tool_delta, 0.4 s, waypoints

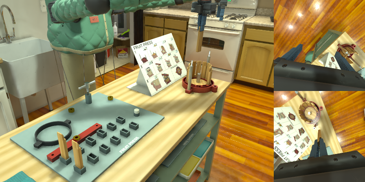R 318 237 1164, 0 100 0, 64 0 -77, 5. L 554 252 1601, 0 100 0, -16 0 -99, 110. Base. Camera 615, 0 45 89, 100 0 0

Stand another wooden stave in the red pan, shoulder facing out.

R597501535500500536496 L500499500500500500500 B500500499
